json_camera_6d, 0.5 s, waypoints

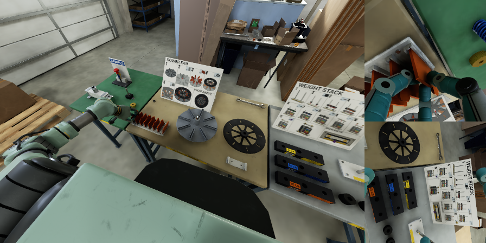R 548 33 267, -4 -8 100, 85 -53 -1, 142, tips 0 -82 147, 71 41 147, -71 41 147. L -324 -41 816, 21 12 97, -92 -32 24, 8, tips 0 11 147, 10 -6 147, -10 -7 147. Base. Head 19 52. Camera 677, 0 -61 -79
{"right": {"position": [0.548, 0.033, 0.267], "rotation": [-0.532, -0.842, -0.087, 0.846, -0.533, -0.011], "gripper": 0.142, "thumb": [0.000, -0.082, 0.147], "index": [0.071, 0.041, 0.147], "middle": [-0.071, 0.041, 0.147]}, "left": {"position": [-0.324, -0.041, 0.816], "rotation": [-0.336, 0.941, -0.044, -0.917, -0.316, 0.243], "gripper": 0.008, "thumb": [0.000, 0.011, 0.147], "index": [0.010, -0.006, 0.147], "middle": [-0.010, -0.007, 0.147]}, "base": [0.000, 0.000, 0.000], "head": [0.334, 0.915]}

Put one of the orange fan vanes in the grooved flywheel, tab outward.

{"right": {"position": [0.548, 0.033, 0.267], "rotation": [-0.531, -0.843, -0.088, 0.847, -0.532, -0.010], "gripper": 0.142, "thumb": [0.000, -0.082, 0.147], "index": [0.071, 0.041, 0.147], "middle": [-0.071, 0.041, 0.147]}, "left": {"position": [-0.323, -0.056, 0.795], "rotation": [-0.316, 0.947, -0.051, -0.927, -0.297, 0.228], "gripper": 0.000, "thumb": [0.000, -0.003, 0.139], "index": [-0.009, 0.005, 0.135], "middle": [0.009, 0.004, 0.136]}, "base": [0.000, 0.000, 0.000], "head": [0.334, 0.914]}
